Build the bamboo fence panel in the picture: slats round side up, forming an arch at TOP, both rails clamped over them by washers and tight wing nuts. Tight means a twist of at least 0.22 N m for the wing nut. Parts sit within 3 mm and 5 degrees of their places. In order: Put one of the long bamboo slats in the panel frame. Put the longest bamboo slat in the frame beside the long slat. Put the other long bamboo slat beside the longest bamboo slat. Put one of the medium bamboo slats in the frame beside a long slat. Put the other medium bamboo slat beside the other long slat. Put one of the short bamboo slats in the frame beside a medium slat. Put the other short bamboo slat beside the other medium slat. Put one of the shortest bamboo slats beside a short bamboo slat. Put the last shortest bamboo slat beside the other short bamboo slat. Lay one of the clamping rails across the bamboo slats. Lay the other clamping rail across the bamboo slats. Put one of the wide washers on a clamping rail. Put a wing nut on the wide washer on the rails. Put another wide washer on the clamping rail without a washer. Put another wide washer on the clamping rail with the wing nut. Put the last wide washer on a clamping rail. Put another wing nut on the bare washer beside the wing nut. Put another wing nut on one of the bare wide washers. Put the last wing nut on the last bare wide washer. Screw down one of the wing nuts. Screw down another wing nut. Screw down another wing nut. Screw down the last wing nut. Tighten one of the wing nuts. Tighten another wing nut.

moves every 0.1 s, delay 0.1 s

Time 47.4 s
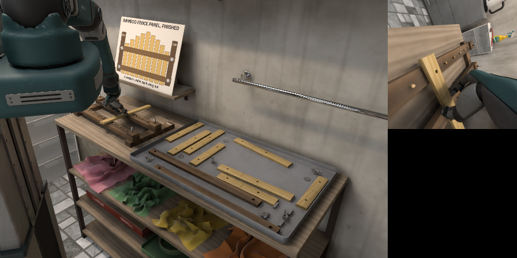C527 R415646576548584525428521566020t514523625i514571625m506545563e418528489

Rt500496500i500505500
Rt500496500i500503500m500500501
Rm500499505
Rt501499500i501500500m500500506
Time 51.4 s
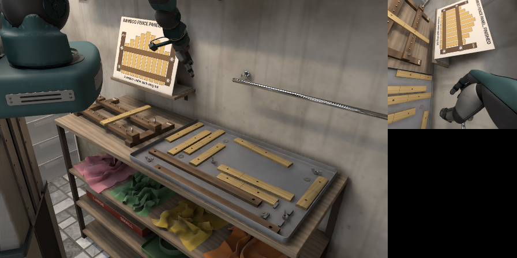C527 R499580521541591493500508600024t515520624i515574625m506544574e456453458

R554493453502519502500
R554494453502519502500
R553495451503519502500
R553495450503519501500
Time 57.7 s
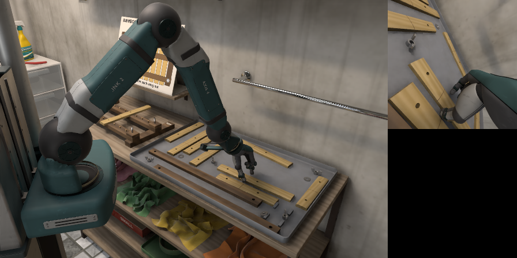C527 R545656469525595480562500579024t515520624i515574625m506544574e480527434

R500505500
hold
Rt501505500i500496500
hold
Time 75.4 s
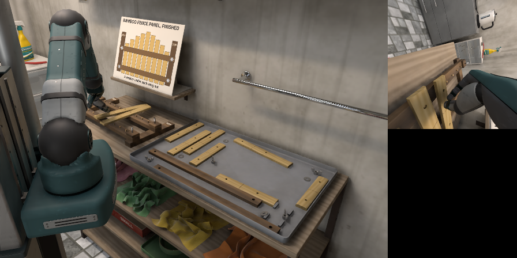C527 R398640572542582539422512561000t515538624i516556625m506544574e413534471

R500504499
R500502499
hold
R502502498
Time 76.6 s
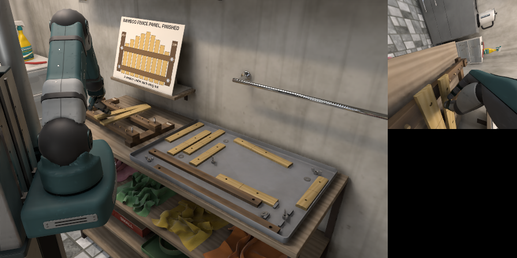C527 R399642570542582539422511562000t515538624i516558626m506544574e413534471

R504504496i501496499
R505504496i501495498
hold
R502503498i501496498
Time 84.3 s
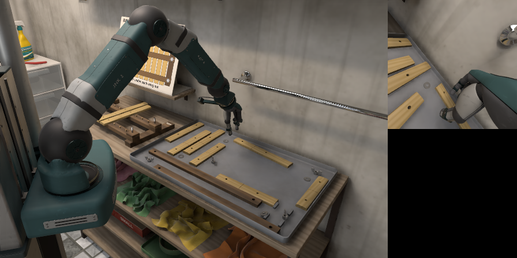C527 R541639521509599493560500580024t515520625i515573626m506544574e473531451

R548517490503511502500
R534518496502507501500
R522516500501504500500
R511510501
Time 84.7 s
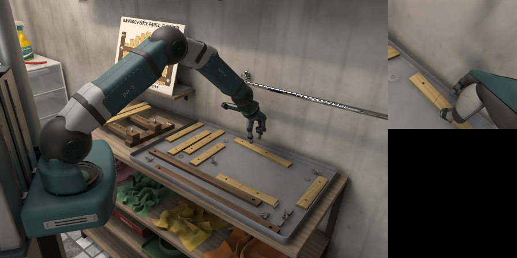C527 R560646517503600495573501568024t515520625i515573626m506544574e483543451

R504504500
hold
hold
R500508500
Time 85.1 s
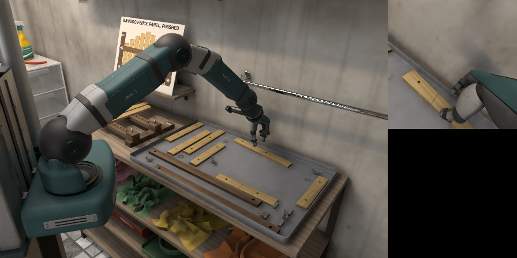C527 R563648517503600496574501568024t515520625i515573626m506544574e485546452

R499516499500500499500
R499519499
R500516500
R500511500
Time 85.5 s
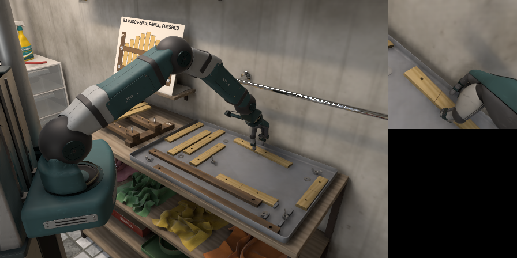C527 R563653517504600496574500568024t515520625i515573626m506544574e486549453

R500508500
R500504500500500500500
R500502500
Rt501506500i500494500
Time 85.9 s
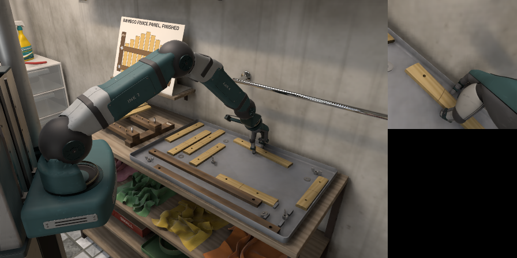C527 R563657517504600496573500568024t515520625i515573626m506544574e487551453

hold
Rt500506500i500493500
Rt500503499i500494499
Rt501510498i502488497m500500498
R499500499t502517495i503481494m500500497
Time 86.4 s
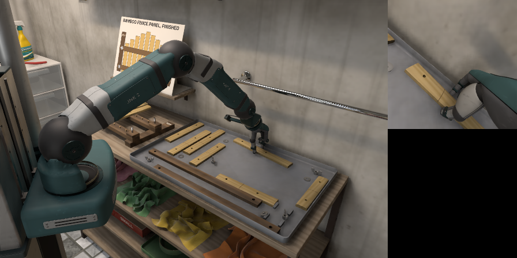C527 R563657517504600496573499568019t515523625i515571626m506544574e487551453

R499497499t502520495i503481494m500500497
R500492500i502481495m500500497
R500486500m500500497
R500482500m500500497
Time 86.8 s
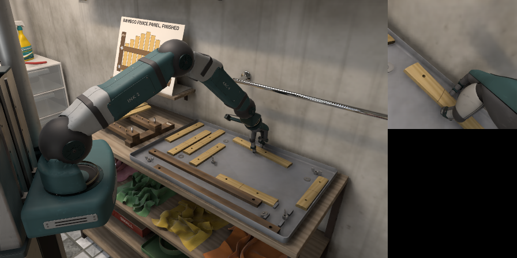C527 R563656517504600496573500568018t515523624i516569625m506544571e487550453

R500479500
R500478500m500500497
R500480500
R500488500
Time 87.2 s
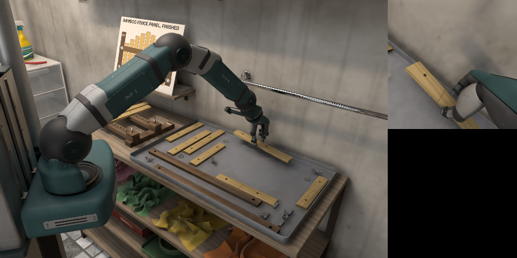C527 R563648517504600496573500568018t515523624i515569626m506544567e485546452

Rm500500497
hold
hold
R489492491m500501499
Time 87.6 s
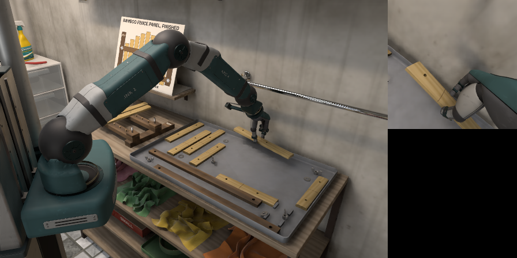C527 R563645517504600496573500568018t515523624i515569626m506544564e484544451

R475485483500499499500
R458479481499496499500
R445480484498493499500
R438482491497490499500
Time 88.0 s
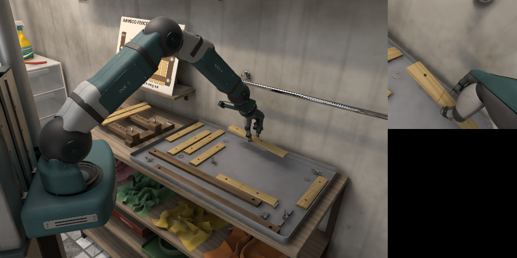C527 R556641513505600496573499569018t515524624i515569626m506545563e478534447

R435484497497488499500
R433487503496486499500
R432489507496485499500
R433490511496483498500
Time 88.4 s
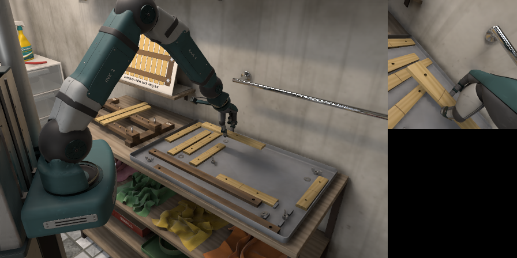C527 R528633509509599493560500580018t515524624i515569626m506545563e464520442

R433491513497482498500
R432493516497481498500
R431494518497481498500
R432494519497480498500
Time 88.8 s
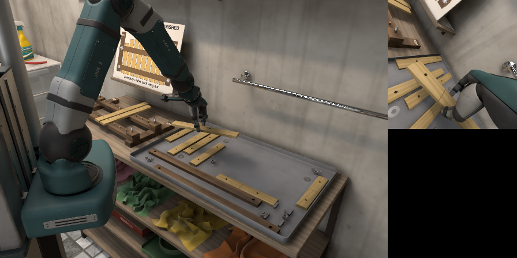C527 R502629513515599492538502592018t515524624i515569626m506545563e451513440

R432494520497479497500
R432495522498479497500t500520495
R431497524498479497500
R432497525498478497500
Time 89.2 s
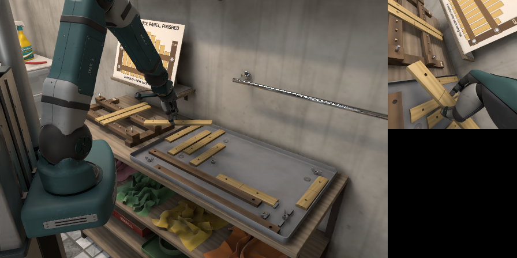C527 R476627520522597494511504599018t515524624i515569626m506545563e441510439

R432497526498478497500
R432497526499479497500
R433498527499479497500
R434498529499479496500
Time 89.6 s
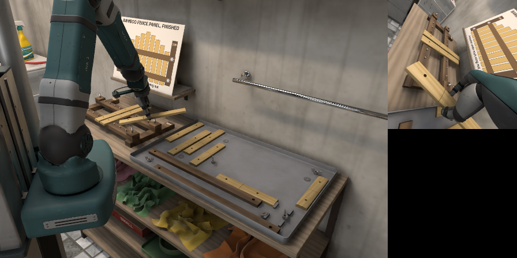C527 R450626530528596499481507598018t514524624i515569626m506545563e433510442

R434499530499479496500
R435499531500480496500
R436500532500481496500
R437500534500482496500
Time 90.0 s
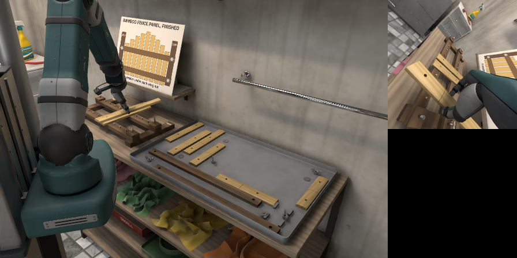C527 R425625542533594506454510588018t514524624i515569626m506545563e425513449

R439501537500483496500
R442502540501485497500t503520495
R446503543501486497500
R453504549501488496500
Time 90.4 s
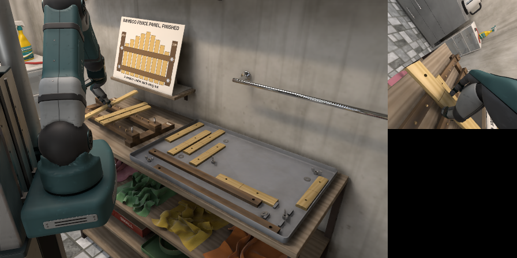C527 R402626557536592514436514575018t514524624i515569626m506545563e417521459

R464505553501490496500
R483505549
R499507539501499499500
R505516523
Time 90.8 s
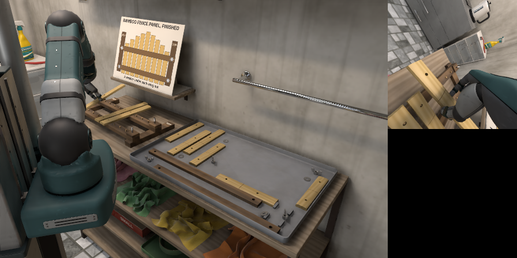C527 R389627577539590519427518566018t515524624i515569626m506545563e410537472

R503525510
R502527504
R502521502501500500500
R502515502501500500500
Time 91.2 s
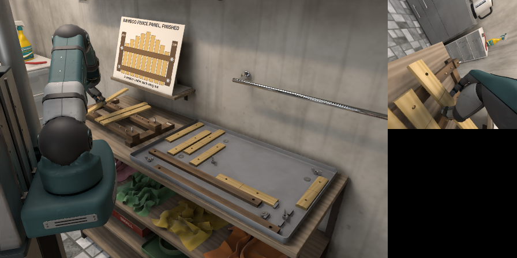C527 R390636583539590519427518567018t515524624i515569626m506545563e410546478

R501510502
R502508501501499500500
R504507502501499499500
R508504506
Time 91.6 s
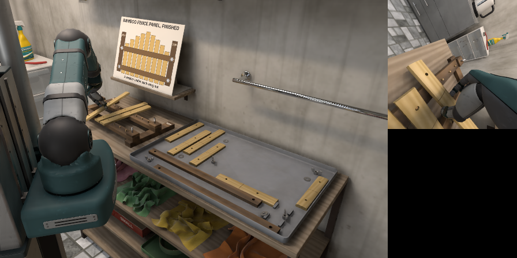C527 R391641584540590520427517567018t515524624i515569626m506545563e410548480

R511501510502500499500
R512501512502500499500
R512502511502500499500
R512504510502499498500
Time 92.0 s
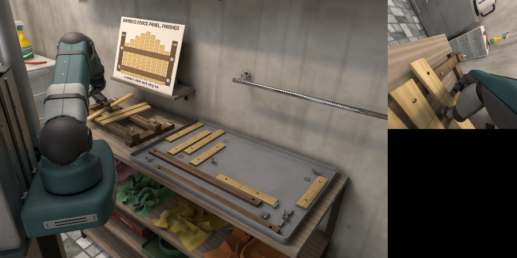C527 R395642588541589522427517567018t515524625i515569626m506545563e411551481

R511504509
R507503506501500499500
hold
hold
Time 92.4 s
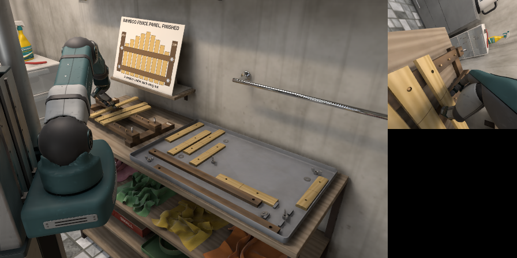C527 R399644592542587524427517566018t515524625i515569626m506545563e413555483

hold
R502499500
R502500500500499499500
R502501500
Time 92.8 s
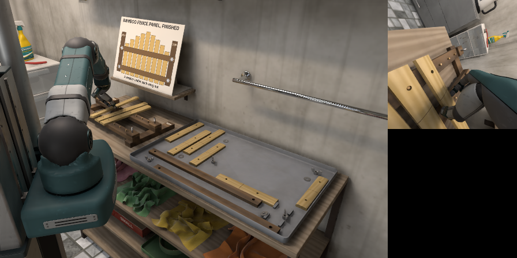C527 R399644592542587524427517567018t515524625i515569626m506545563e413555483

R501503500
R501503500
R500503500
R501502499
